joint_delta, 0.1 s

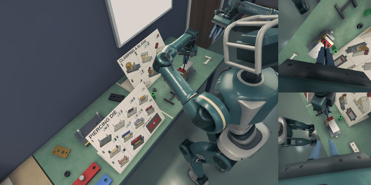R joints 121 69 -102 100 -47 86 124, 419 -259 1108, -1 57 -82, 100 1 0, 26. L joints 108 0 -100 78 -75 86 33, 455 -64 996, 6 4 -100, 67 74 8, 5. Torso joints 358. Base. Camera -170 618 1814, 57 -28 -77, -56 -82 -12

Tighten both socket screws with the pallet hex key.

L488505505486508502473495 B500500500
